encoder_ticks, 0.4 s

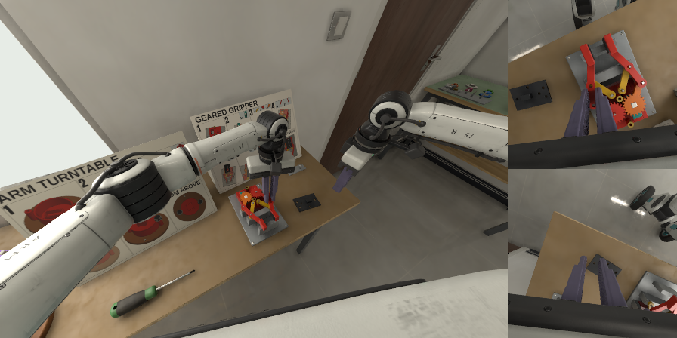R joints 81 70 -86 112 -95 87 9, 410 -338 133, 0 0 -100, -55 84 0, 21. L joints 73 -14 -81 52 -103 93 66, 438 -118 78, -16 -1 -99, -3 100 -1, 11. Torso joints 402. Base. Head -10 49. Camera 147 -14 568, 65 -12 -75, -17 -98 0
2967,2841,1074,3322,972,3039,2150,21,2874,1889,1129,2641,875,3110,2804,11,402,0,0,2048,1934,2601

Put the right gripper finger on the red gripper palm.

2967,2841,1074,3322,972,3039,2151,21,2872,1908,1113,2704,849,3097,2853,0,402,0,0,2048,1934,2601
